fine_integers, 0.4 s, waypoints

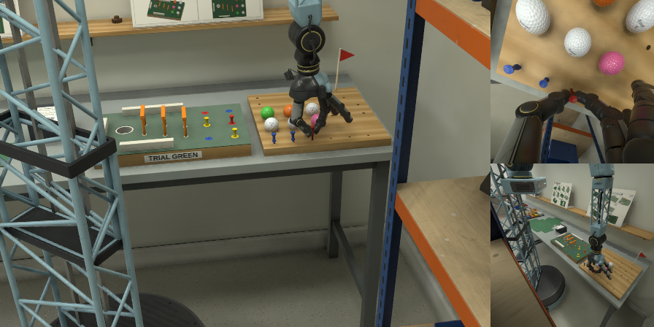R 563 -330 38, 8 -4 -100, 90 -43 9, 3, tips 0 -13 175, 30 110 169, 0 12 178, -30 110 169. Base. Camera -860 -1033 832, 73 48 -50, 53 -85 -3
56256,-33021,3784,25964,16276,752,267,0,-1347,17545,3034,10959,16856,0,1250,17751,-3034,10972,16867,0,0,0

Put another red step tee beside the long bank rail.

55856,-28712,9094,25980,16285,740,0,0,-581,17259,3034,9779,17541,0,112,17292,-3034,9902,17515,-10,-2,-2
